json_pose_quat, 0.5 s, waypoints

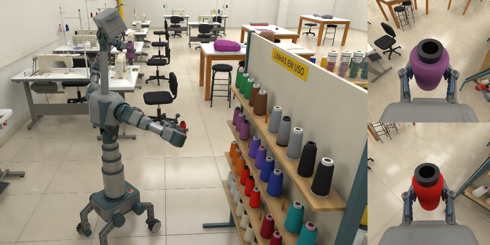R 501 -250 128, 90 0 -43, 0 -100 0, 48. L 453 304 654, 90 0 -43, 0 -100 0, 59. Base. Camera -902 -1670 1119, 64 64 -43, 71 -70 1
{"right": {"position": [0.501, -0.250, 0.128], "rotation": [0.000, 0.846, 0.003, 0.534], "gripper": 0.048}, "left": {"position": [0.453, 0.304, 0.654], "rotation": [0.000, -0.846, 0.002, -0.533], "gripper": 0.059}, "base": [0.000, 0.000, 0.000]}

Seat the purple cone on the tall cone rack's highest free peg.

{"right": {"position": [0.501, -0.250, 0.129], "rotation": [0.000, 0.845, 0.003, 0.534], "gripper": 0.039}, "left": {"position": [0.452, 0.305, 0.655], "rotation": [0.001, -0.846, 0.001, -0.534], "gripper": 0.049}, "base": [-0.048, -0.122, -0.168]}
